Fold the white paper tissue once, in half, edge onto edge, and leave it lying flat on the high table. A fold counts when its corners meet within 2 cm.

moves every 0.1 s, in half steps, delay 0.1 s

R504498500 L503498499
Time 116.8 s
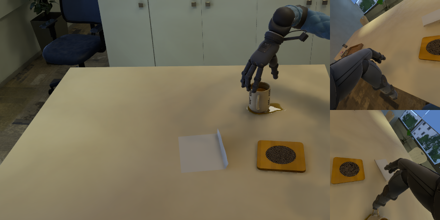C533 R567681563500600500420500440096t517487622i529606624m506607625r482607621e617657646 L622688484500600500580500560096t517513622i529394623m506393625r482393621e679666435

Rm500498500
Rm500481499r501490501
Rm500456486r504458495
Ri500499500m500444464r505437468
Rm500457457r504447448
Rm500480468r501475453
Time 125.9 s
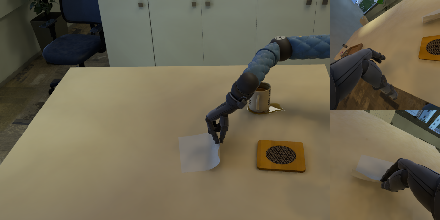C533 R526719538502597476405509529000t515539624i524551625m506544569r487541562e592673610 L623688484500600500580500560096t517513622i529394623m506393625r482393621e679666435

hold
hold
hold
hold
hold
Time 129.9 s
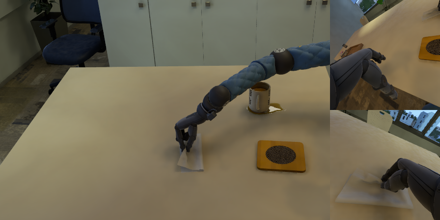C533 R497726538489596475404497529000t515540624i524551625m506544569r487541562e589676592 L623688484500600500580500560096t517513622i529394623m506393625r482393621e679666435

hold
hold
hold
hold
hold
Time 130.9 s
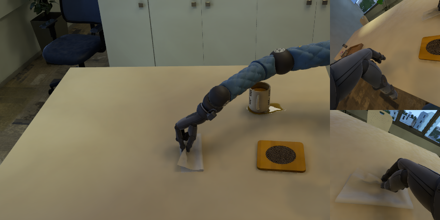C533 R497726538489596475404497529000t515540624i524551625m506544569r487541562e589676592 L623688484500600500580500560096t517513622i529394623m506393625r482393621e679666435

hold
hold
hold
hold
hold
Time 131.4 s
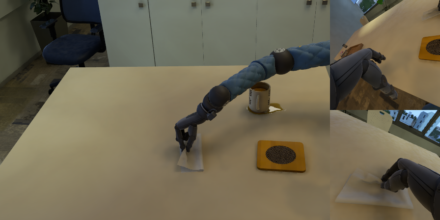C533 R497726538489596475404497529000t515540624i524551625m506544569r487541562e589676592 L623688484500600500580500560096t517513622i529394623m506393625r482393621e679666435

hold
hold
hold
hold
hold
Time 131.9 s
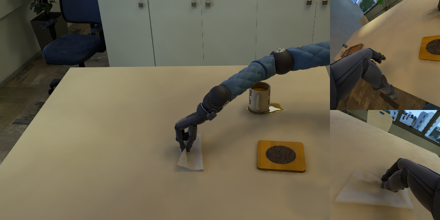C533 R497726538489596475404497529000t515540624i524551625m506544569r487541562e589676592 L623688484500600500580500560096t517513622i529394624m506393625r482393621e679666435

hold
hold
hold
hold
hold
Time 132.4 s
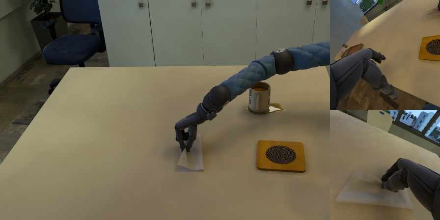C533 R497726538489596475404497529000t515540624i524551625m506544569r487541562e589676592 L623688484500600500580500560096t517513622i529394623m506393625r482393621e679666435

hold
hold
hold
hold
hold
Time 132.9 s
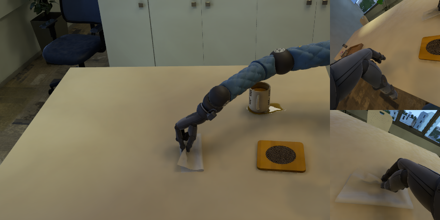C533 R497726538489596475404497529000t515540624i524551625m506544569r487541562e589676592 L623688484500600500580500560096t517513622i529394623m506393625r482393621e679666435

hold
hold
hold
hold
hold
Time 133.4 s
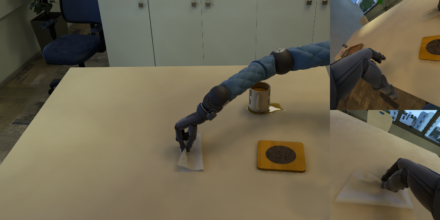C533 R497726538489596475404497529000t515540624i524551625m506544569r487541562e589676592 L623688484500600500580500560096t517513622i529394624m506393625r482393621e679666435

hold
hold
hold
hold
hold
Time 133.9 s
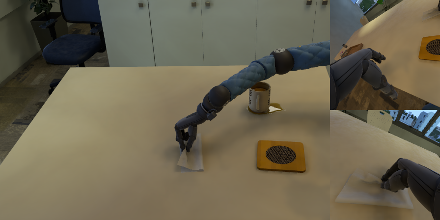C533 R497726538489596475404497529000t515540624i524551625m506544569r487541562e589676592 L623688484500600500580500560096t517513622i529394623m506393625r482393621e679666435

hold
hold
hold
hold
hold
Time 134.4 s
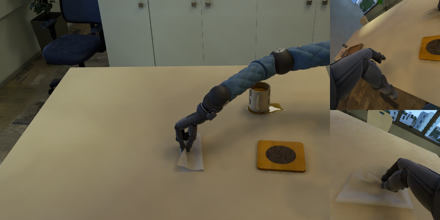C533 R497726538489596475404497529000t515540624i524551625m506544569r487541562e589676592 L623688484500600500580500560096t517513622i529394624m506393625r482393621e679666435

hold
hold
hold
R509494496502488501500
R511494492502478501500
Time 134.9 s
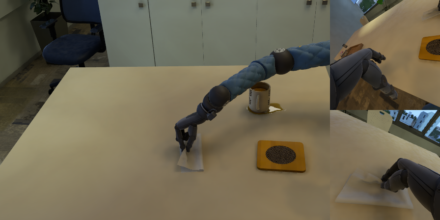C533 R497726538490596475403497526000t515540624i524551625m506544569r487541562e589676593 L623688484500600500580500560096t517513622i529394623m506393625r482393621e679666435

R509494496
R505494498498496499500
hold
R504496500
hold
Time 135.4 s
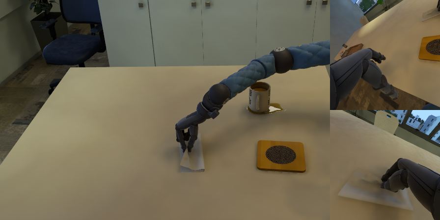C533 R498726537492596474402497519000t515540624i524551625m506544569r487541562e589676594 L623688484500600500580500560096t517513622i529394623m506393625r482393621e679666435

hold
hold
hold
hold
hold
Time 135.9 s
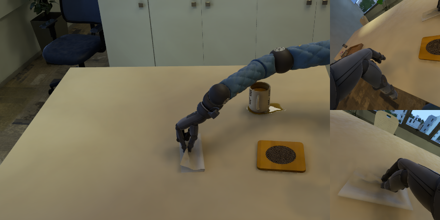C533 R498726537492596474402497519000t515540624i524551625m506544569r487541562e589676594 L623688484500600500580500560096t517513622i529394623m506393625r482393621e679666435

hold
hold
hold
hold
hold
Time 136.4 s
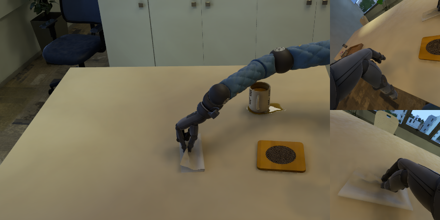C533 R498726537492596474402497520000t515540624i524551625m506544569r487541562e589676594 L623688484500600500580500560096t517513622i529394623m506393625r482393621e679666435

hold
hold
hold
hold
hold
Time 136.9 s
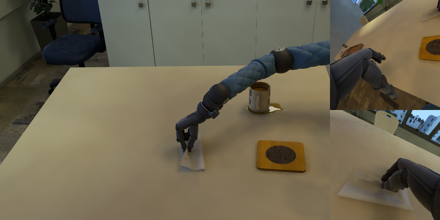C533 R498726537492596474402497520000t515540624i524551625m506544569r487541562e589676594 L623688484500600500580500560096t517513622i529394624m506393625r482393621e679666435

hold
hold
hold
hold
hold
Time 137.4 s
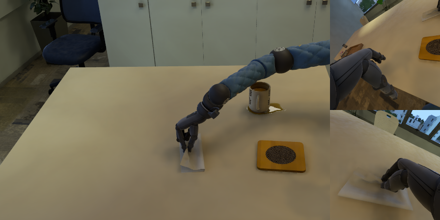C533 R498726537492596474402497520000t515540624i524551625m506544569r487541562e589676594 L623688484500600500580500560096t517513622i529394623m506393625r482393621e679666435

hold
hold
hold
hold
Rt502504498i500496498m500500501r500500501
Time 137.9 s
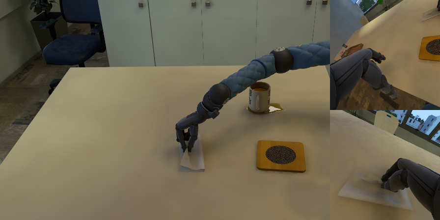C533 R498726537492596474402497520000t515540624i524551625m506544569r487541562e589676594 L623688484500600500580500560096t517513622i529394623m506393625r482393621e679666435

R503498499t502498499i500503500m500500503r500499503
Rt502493500i501511501m500500505r500499505
Rt502492500i501510500m500500505
Rt501493500
Rt500497500
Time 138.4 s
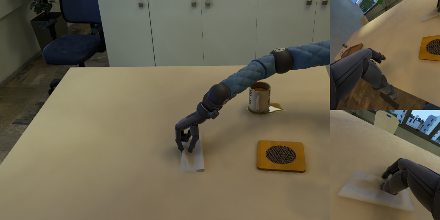C533 R498726537492596474402497520003t517532624i525561625m506544575r487540566e589676594 L623688484500600500580500560096t517513622i529394623m506393625r482393621e679666435

hold
R504494500t500499500i500501500
R507478499t500495500i501505500
R509458500t500499500i500501500
R520432501t500494500i501505500
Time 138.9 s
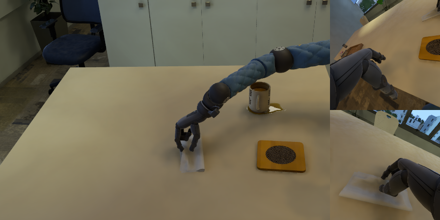C533 R499722537492596474402497520009t517529624i525564625m506544575r487540567e589675595 L622688484500600500580500560096t517513622i529394623m506393625r482393621e679666435

R533412502t500499500i500501500
R549408501t500493500i501507500
R561414500t500499500i500501500
R564430502t500494500i501506500
R563448501t500490500i501509500
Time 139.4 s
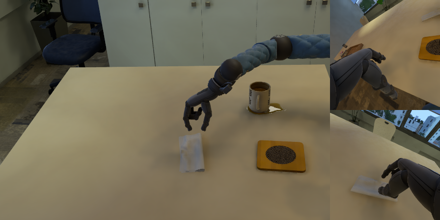C533 R511700538491596474402496520015t517524624i525569625m506544575r487540567e591667606 L623688484500600500580500560096t517513622i529394623m506393625r482393621e679666435

R543470500t500485500i501515500
Rt500485500i501514500
hold
R503496499
Ri500502500
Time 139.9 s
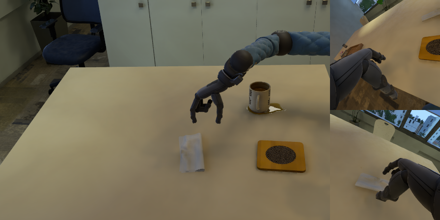C533 R516697538492596474402497520041t517507624i527586625m506544575r487540567e592666609 L622688484500600500580500560096t517513622i529394623m506393625r482393621e679666435

hold
hold
hold
hold
hold
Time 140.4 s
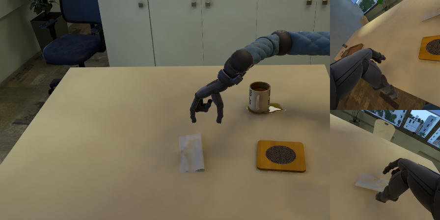C533 R516697538492596474402497520042t517506624i527587625m506544575r487540567e592666609 L623688484500600500580500560096t517513622i529394623m506393625r482393621e679666435

hold
hold
hold
hold
hold
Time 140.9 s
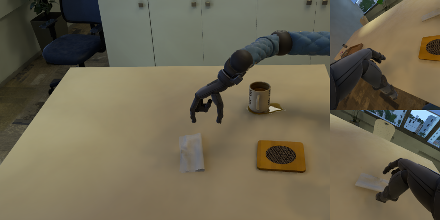C533 R516697538492596474402497520042t517506624i527587625m506544575r487540567e592666609 L623688484500600500580500560096t517513622i529394623m506393625r482393621e679666435

hold
hold
hold
hold
hold
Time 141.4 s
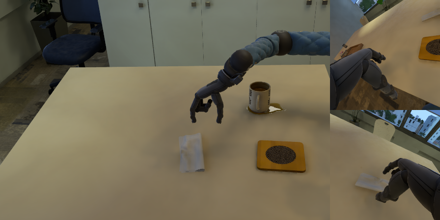C533 R516697538492596474402497520042t517506624i527587625m506544575r487540567e592666609 L623688484500600500580500560096t517513622i529394623m506393625r482393621e679666435

done
